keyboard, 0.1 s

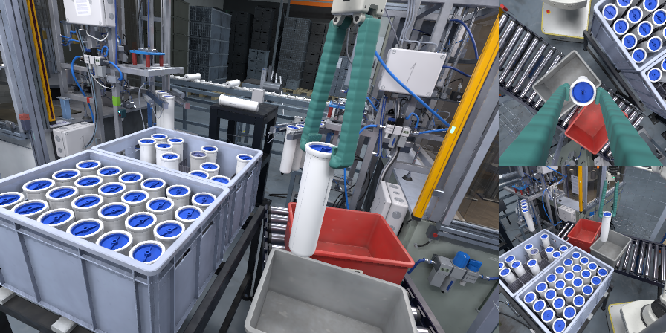R 191 188 562, 1 100 -1, -44 1 90, 77. Camera 513, 5 41 91, 99 -11 0

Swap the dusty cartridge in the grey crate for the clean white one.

> a15 r16 w10 x12
